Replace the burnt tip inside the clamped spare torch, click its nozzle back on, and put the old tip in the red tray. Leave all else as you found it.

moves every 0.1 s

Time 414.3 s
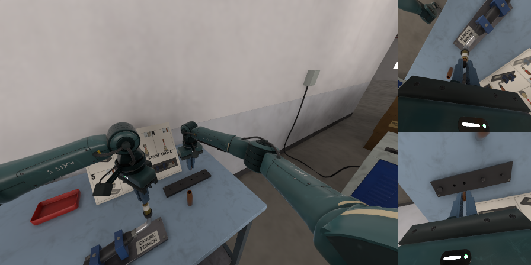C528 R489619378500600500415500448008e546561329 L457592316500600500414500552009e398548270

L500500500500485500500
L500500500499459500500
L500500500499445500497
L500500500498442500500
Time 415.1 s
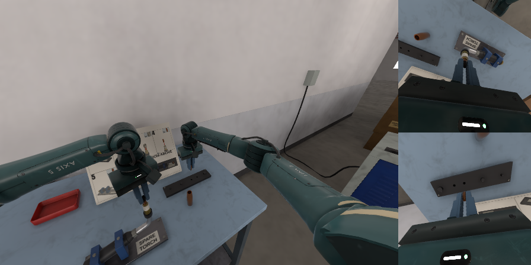C528 R489619378500600500415500448008e546561329 L457592316500600500435500424008e398548270

L500500500499442500500
L500500500499442499500
L500500500499443499500
L500501500499443500500
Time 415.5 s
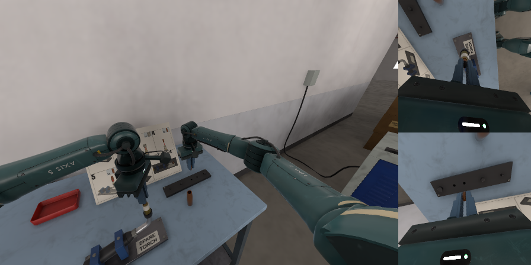C528 R489619378500600500415500448008e546561329 L457592316500600500502500400008e398549270

L500501500499443500500
L500501500499443500500
L500501500498442500500
L500501500498442500500
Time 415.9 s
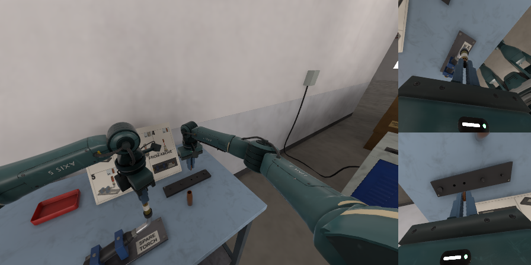C528 R489619378500600500415500448008e546561329 L457592316500600500575500434008e398549270

L500501500498443500500
L500501500499443500500
L500501500499442500500
L500501500498443500500
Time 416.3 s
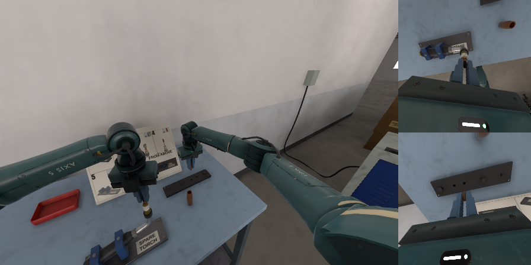C528 R489619378500600500415500448008e546561329 L457592316500600501598500522008e398550270

L500501500498443500500
L500501500499443500500
L500501500499443500500
L500501500499443500500
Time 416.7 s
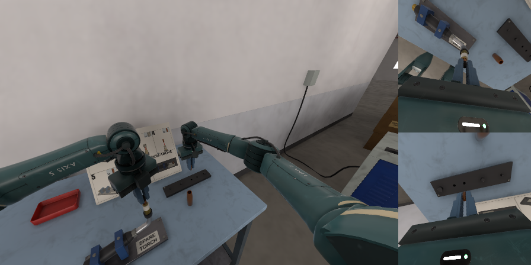C528 R489619378500600500415500448008e546561329 L457592316500600500550500587008e398551270

L500501500498443500500
L500500500499445500500
L500498500499458500500
L500497500499473500500
